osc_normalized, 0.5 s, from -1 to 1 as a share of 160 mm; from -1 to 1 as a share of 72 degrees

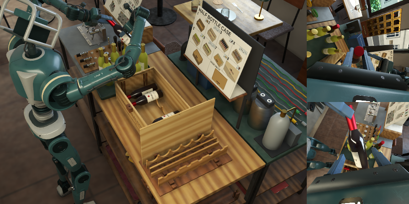R 539 -8 457, -7 65 -76, 93 32 18, 82. L 493 101 479, 88 -15 -45, 30 -56 77, 26. Base. Camera -251 -1348 1483, 41 57 -72, 81 -59 0

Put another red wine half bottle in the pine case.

[-0.018, 0.198, -0.235, 0.015, 0.008, -0.001, -0.48, 0.000, 0.000, 0.000, 0.000, 0.000, 0.000, 0.70, 0.000, 0.000, 0.000]
